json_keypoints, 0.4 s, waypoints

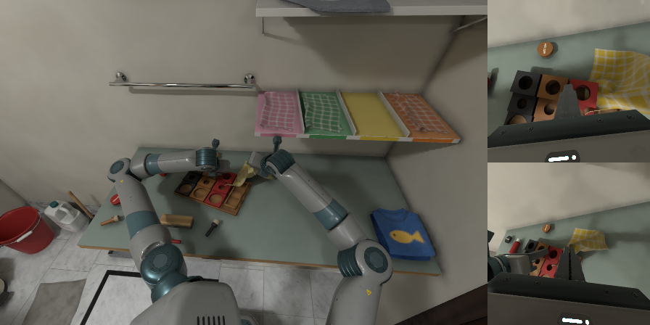R 542 406 164, 19 70 -69, 62 -63 -47, 2. L 456 548 62, 37 37 -85, 71 -70 0, 0. Base. Camera 107 -87 834, 44 56 -71, 77 -63 -3
{"right": {"points": [519.3, 322.1, 247.2, 534.8, 412.9, 169.5, 548.6, 399.0, 159.1]}, "left": {"points": [411.3, 503.6, 164.4, 463.3, 541.2, 62.5, 449.1, 555.3, 62.4]}, "base": [0.0, 0.0, 0.000]}

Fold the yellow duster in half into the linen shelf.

{"right": {"points": [505.6, 336.2, 257.1, 518.8, 429.8, 182.4, 531.7, 416.8, 171.5]}, "left": {"points": [412.5, 504.9, 157.0, 463.2, 541.9, 54.2, 449.0, 555.9, 54.2]}}
